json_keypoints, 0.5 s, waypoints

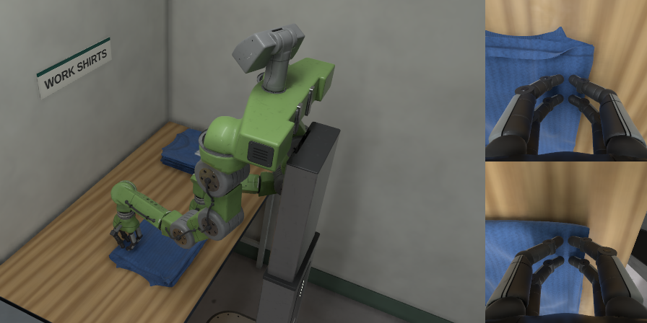R 281 -105 842, 0 0 -100, -100 -1 0, 6, tips 19 -11 147, 18 11 147, -18 11 146, -18 -11 147. L 485 98 841, 0 0 -100, 100 0 0, 7, tips 18 11 147, 18 -12 147, -18 -11 147, -18 12 146. Base. Camera -308 1130 2195, 27 -76 -59, -91 -40 9
{"right": {"points": [281.7, -104.6, 962.0, 294.5, -105.0, 842.0, 268.5, -105.2, 842.1], "thumb": [18.7, -11.1, 146.9], "index": [18.4, 10.9, 146.5], "middle": [-18.4, 10.9, 146.1], "ring": [-18.4, -11.2, 146.8]}, "left": {"points": [484.8, 98.2, 960.9, 497.9, 98.3, 840.9, 471.4, 98.3, 840.9], "thumb": [18.4, 10.9, 146.9], "index": [18.4, -11.6, 146.7], "middle": [-18.4, -11.3, 147.0], "ring": [-18.4, 11.6, 146.1]}, "base": [0.0, 0.0, 0.000]}

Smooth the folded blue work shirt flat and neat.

{"right": {"points": [281.2, -104.2, 944.8, 294.6, -104.6, 824.8, 267.4, -104.7, 824.8], "index": [18.4, 11.1, 146.4], "middle": [-18.4, 11.0, 146.3], "ring": [-18.4, -11.7, 146.9]}, "left": {"points": [485.3, 98.6, 945.8, 498.7, 98.6, 825.8, 472.0, 98.5, 825.8], "thumb": [18.4, 10.7, 146.2], "index": [18.4, -11.3, 146.6], "middle": [-18.4, -11.5, 147.3], "ring": [-18.4, 10.9, 145.8]}, "base": [0.6, 0.0, 0.000]}
